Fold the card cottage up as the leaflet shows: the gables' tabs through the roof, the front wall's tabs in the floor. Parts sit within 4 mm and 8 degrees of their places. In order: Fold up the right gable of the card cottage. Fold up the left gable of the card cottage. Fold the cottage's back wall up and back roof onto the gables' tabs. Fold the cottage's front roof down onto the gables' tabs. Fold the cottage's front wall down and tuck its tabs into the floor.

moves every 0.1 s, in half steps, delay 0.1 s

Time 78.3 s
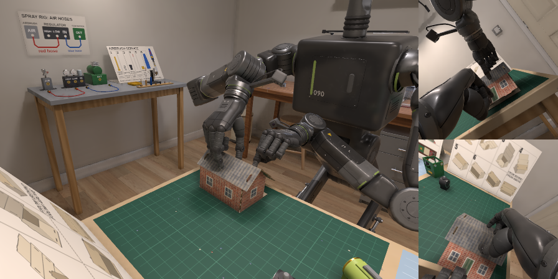C522 R511561379515598485428500431029t516516625i515576625m506544575r490540566l479539560e493540472 L530571391444568453552573544000t521456580i518453624m506456574r490459566l477461559e619584369

L490516490
L486516488
L486514485
Rt499500500 L486512485i499498501
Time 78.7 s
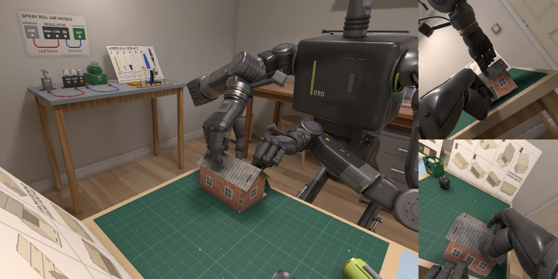C522 R511561379515598485428500431029t515517625i515576625m506544575r490540566l479539560e493540472 L528574389444568453552573544000t521456580i518453624m506456574r490459566l477461559e620584368

L487510486
L488506489e495492488
L492502493
Rt501500500 L496502495i499496501
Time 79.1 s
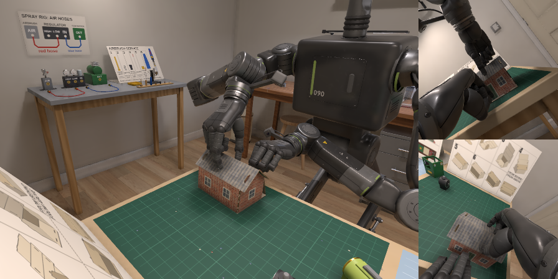C522 R511561378514598485428500431030t514516625i515580625m506544575r490540566l479539560e493540472 L525576386444568453552573544000t521456580i518454624m506456574r490459566l477461559e620583366

Ri500496500
Ri501495500
Ri500494500 Li499494502
Ri501493500 Li498493503
L503496502
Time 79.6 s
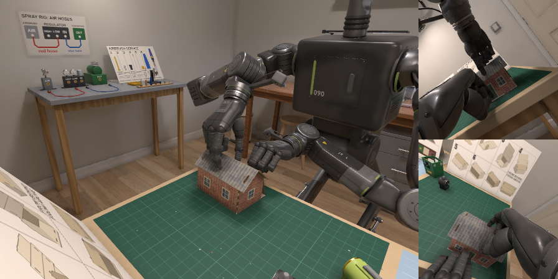C522 R511561378514598485428500431031t515516625i515580626m506544575r490540566l479539560e493540472 L525576386444568453552573544000t521456580i518454623m506456574r490459566l477461559e620583366

Ri501492499 L508490507500502500500i499494502
L511482509
Ri500493499 L515480511
L512484511499502502500
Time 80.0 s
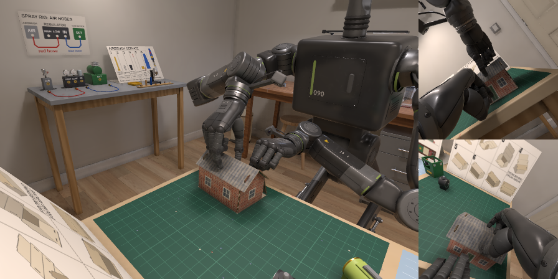C522 R511561378514598485428500431029t515516625i515577625m506544575r490540566l479539560e493540472 L526574387444568454553573544000t521456580i517453624m506456574r490459566l477461559e620583366

Ri500495500 L508492507
L503496502i499495501
Rt500502499
hold
R503496499t500500499i500499500
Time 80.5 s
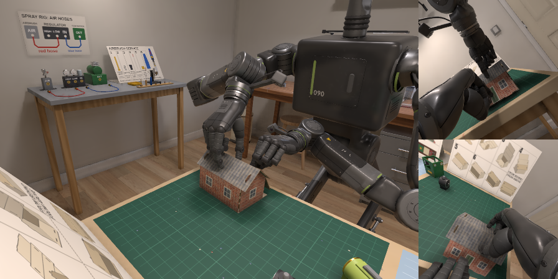C522 R511561378514598485428500431029t515516624i515575625m506544574r490540566l479539560e493540472 L527573388443568454553573543000t521456580i517452625m506456574r490459566l477461559e620583366

R501482498502500497500t500493500i500506500
R498468496505502491500t500486500i501514500 Li499495502
R490472490511504481500t500488500i500515500 Li499496501
R487490486518504473500t500493500i500510500 Li500501500
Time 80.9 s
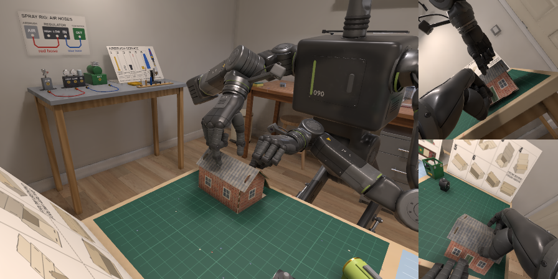C522 R511558378518597487427505432042t515507624i515584626m506544575r490540566l479539560e493538471 L527573388443568454552573543000t521456580i517449625m506456574r490459566l477461559e620583366

R487512486519504472500
R493526489515506474500
R501534498509504484500e504510498
R508532507
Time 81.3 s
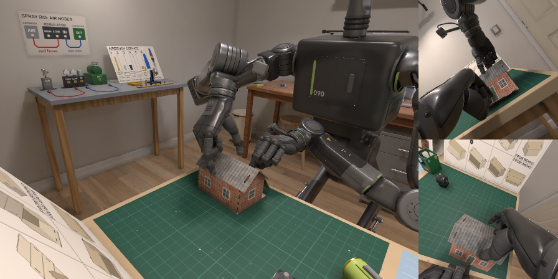C522 R509561375537593498428527436049t515503624i515591626m506544575r490540566l479539560e494537465 L527573388443568454552573543000t521456580i517452625m506456574r490459566l477461559e620583366

R507520508
Ri500499500
hold
hold
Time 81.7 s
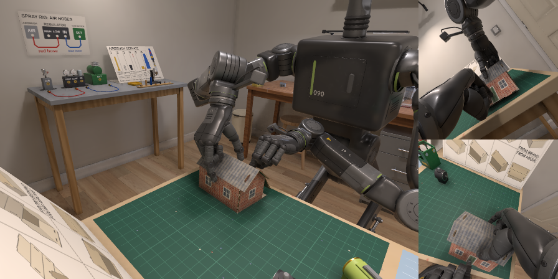C522 R510564377537593498428528436050t515503624i515591625m506544575r490540566l479539560e494539467 L527573388443568454552573543000t521456580i517452624m506456574r490459566l477461559e620583366

Ri500498500
hold
L500500500
L497506498
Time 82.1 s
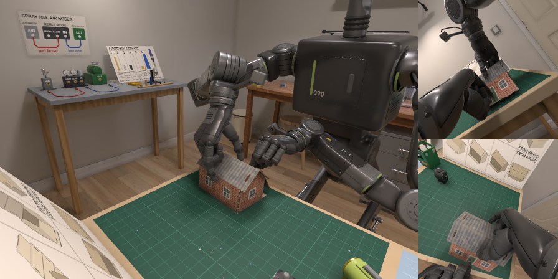C522 R510564376537593498428528436049t515503624i515591625m506544575r490540566l479539560e494539467 L527573388443568454552573543000t521456580i517452624m506456574r490459566l477461559e620583366

L491512495500502500500
L491516492
L491514492500502500500
L494510494i500501500
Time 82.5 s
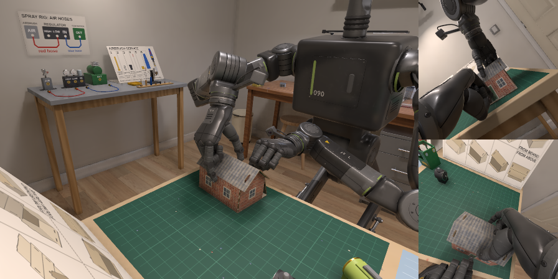C522 R510564377537593498428528436049t515503624i515591625m506544575r490540566l479539560e494539467 L526575387443568454553573543000t521456580i517453624m506456574r490459566l477461559e620583366

hold
Ri500496500 Li500498501
hold
Li499497501
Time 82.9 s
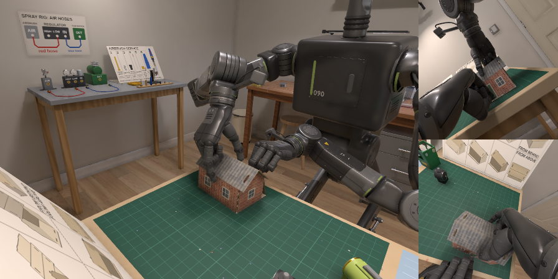C522 R510564376537593498428527436050t515503624i515592625m506544575r490540566l479539560e494539467 L525576386442568455553573543000t521456580i518455624m506456574r490459566l477461559e621583365

Ri500496501 Li499496501
L498500496i499495502
Ri500495501
L498500496i499497501
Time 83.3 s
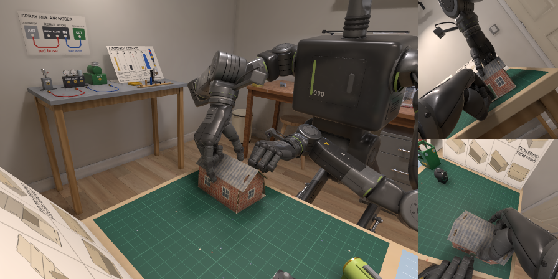C522 R510564376537593498428527436050t515503624i515593625m506544575r490540566l479539560e494539467 L525576386442568455553573542000t521456580i518455623m506456574r490459566l477461559e621583365

Ri500493501
Li499496501
Li499495502
Ri500493500
L499500497i499494502
Ri500493500 L498500496i499493502
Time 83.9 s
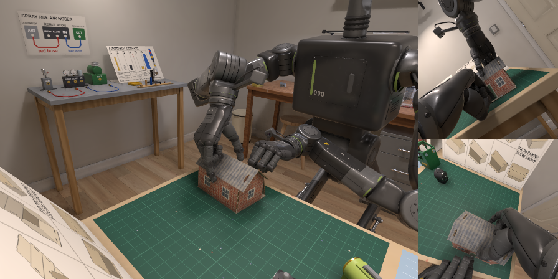C522 R510564376537593498428527436050t515503624i515592625m506544575r490540566l479539560e494539467 L525576386442568455553573542000t521456580i518456623m506456574r490459566l477461559e621583365

Li498491502
Ri500492501 Li498490503
Li498489503
Li498491502
Ri501491501 Li498491502
L498498496i498490503
Ri501490501 L496498495
